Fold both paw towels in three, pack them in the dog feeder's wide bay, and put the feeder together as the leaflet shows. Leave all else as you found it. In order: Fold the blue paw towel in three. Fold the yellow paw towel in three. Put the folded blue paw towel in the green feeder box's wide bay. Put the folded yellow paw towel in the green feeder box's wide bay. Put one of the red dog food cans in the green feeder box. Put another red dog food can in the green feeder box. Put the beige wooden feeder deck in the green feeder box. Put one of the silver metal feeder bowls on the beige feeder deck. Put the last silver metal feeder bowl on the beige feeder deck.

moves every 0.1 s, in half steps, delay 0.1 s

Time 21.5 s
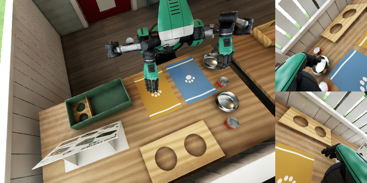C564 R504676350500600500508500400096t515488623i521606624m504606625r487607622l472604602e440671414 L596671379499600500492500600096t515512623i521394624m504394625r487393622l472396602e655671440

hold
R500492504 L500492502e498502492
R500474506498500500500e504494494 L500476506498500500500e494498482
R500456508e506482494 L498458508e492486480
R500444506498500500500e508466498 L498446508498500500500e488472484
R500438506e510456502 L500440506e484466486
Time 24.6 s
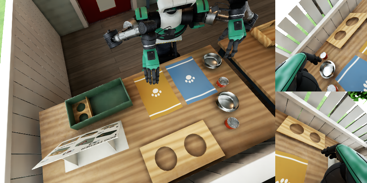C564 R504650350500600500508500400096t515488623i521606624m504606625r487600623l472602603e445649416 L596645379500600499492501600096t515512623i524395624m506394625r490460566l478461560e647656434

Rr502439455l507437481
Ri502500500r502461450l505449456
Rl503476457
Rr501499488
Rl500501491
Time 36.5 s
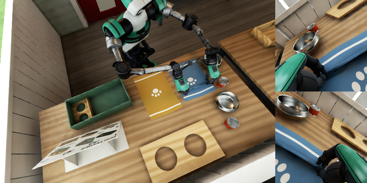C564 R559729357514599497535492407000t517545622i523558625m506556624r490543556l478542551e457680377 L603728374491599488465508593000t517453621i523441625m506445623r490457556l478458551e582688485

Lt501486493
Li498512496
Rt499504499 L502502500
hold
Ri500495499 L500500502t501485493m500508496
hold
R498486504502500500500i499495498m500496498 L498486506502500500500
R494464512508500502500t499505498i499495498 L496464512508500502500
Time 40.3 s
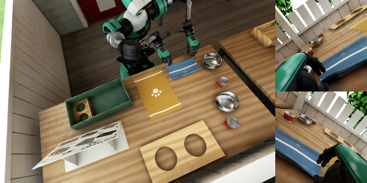C564 R536716415523594474534468412027t515526624i524568625m506568625r490541566l479539560e471645387 L581716432500594465466533588027t515474625i524433625m506432625r490459566l479460559e584678555

R506468408518496508500t500497500i500503500m500503500 L512468422520496506500t500503500i500496500m500496500l500501500
R510476398516496506500 L516478410518496504500
R510478398514496504500t500496500i500503500m500503500 L518480410514496504500t501503500i500496500m500496500
R508480400514496504500 L518480412514496504500m500498500
R508482400514496504500t500496500i500504500m500504500 L518480412514496504500t500504500i500497500m500497500e505498386
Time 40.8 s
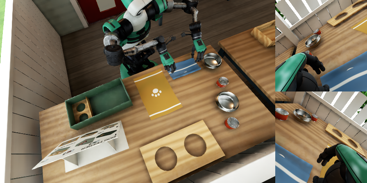C564 R538710390517598490539484409035t515522624i524572625m506572626r490541566l479539560e447645379 L585710410495598481462516591036t515478625i524428625m506427625r490460566l479461559e591687524

R508482398514496504500 L518482410512494504500t500503500
R508482398512496506500t500496500i500504500m500504500 L520482410512494504500t500504500i500497500m500497500
R508484402512496506500 L520484412512494504500
R510484414510496504500t500497500i500502500m500502500 L518484424510496504500t500503500i500497500m500497500
R508486432508496502500 L515488440508496502500
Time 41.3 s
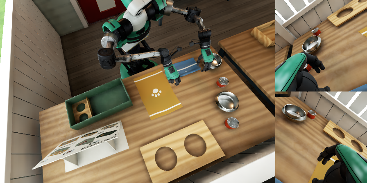C564 R541706364512599503543497410044t515517624i524576625m506577626r490541566l479539560e439649377 L589705388489599493458502591044t515483625i524424625m506424625r490460566l479461559e588683495

R503490456506498500500e498500500 L511492462504496500500i500499500m500499500
R500496482502500500500 L506496484
hold
hold
L500500500
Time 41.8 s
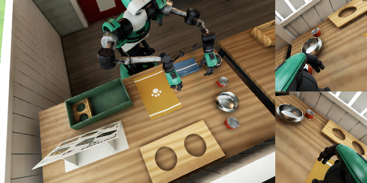C564 R541705359511599505544500410046t515516624i524577625m506577626r490541566l479539560e439649377 L591704383489599495457500590046t515484625i524423625m506423625r490460566l479461559e586681490

B498498499
B493491497
B486482494
B479474490
B474468487
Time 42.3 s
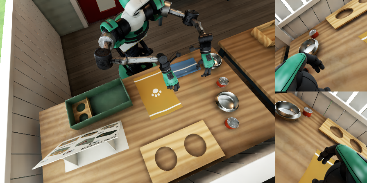C564 R534705358511599505542500409046t515516624i524577625m506577626r490541566l479539560e433649377 L583705381489599495458500591046t515484625i524423625m506423625r490460566l479461559e581681488

B470463485
B468460485
B468461485
R498498500 B471464486
B475469488
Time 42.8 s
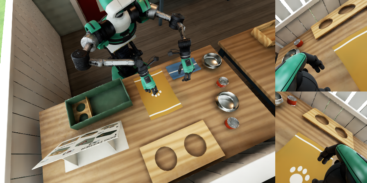C564 R496705353512599504537500407046t515516624i524577625m506577626r490541566l479539560e396649379 L547704373489599496463500593046t515484625i524423625m506423625r490460566l479461559e550681480

B481476491
B488485494
B495493497
hold
hold
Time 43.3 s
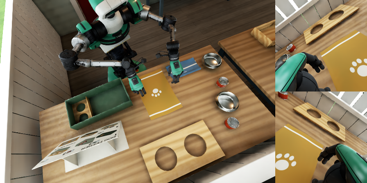C564 R484705352512599504535500406046t515516624i524577625m506577626r490541566l479539560e384649380 L536704371489599496465500594046t515484625i524423625m506423625r490460566l479461559e541681478

hold
hold
R504512484 L498510482
R517528466498500500500 L503528462498500500500
R525544449 L505542440
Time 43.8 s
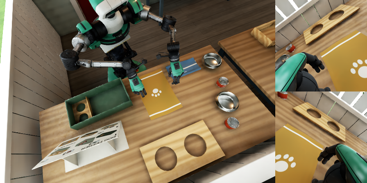C564 R486708349512599504535499406046t515516624i524577625m506577626r490541566l479539560e386650379 L536707368489599495465500594046t515484625i524423625m506423625r490460566l479461559e539682475

R527550439498500498500 L506548428496500498500
R528554435498500498500 L504552424
R525558439496500498500 L504556432496498498500
R519560458 L503558454
R508560480 L503558478496500498500
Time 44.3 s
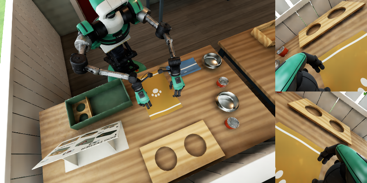C564 R492723333512599502535498406046t515516624i524577625m506577626r490541566l479539560e397658378 L537722350489599494465502594046t515484625i524423625m506423625r490460566l479461559e526683461

R502548494 L502548492
R500532500 L500532498
R500514502 L498516500
R498510502 L498508502
R500510500
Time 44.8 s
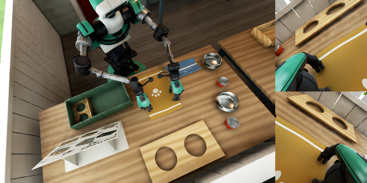C564 R493729333513599502535497406045t514517624i524577625m506577625r490541566l479539560e398662377 L537729349490599492465504594045t514483624i524423625m506423625r490460566l479461559e524686460

Rt501499500
Rt501502500i500498500m500498500 Lt501499500i500503500m500503500
Rt501507499i500496499m500497499r500500499l500500499 Lt501495500i500502500m500502500
R500508500t501515498i499493499m500493498r500500497l501500497 Lt501498500
Rt502524495i499489498m500489497 Lt501496500i500502500m500502500
Rt502524494i499489498m500489497r500500497 Lt502487498i499507499m500507498r500500498l500499498
Rt501515496i499491498m500491498r500500497l501500497 Lt502477495i499511498m500511497r500500497l501500497
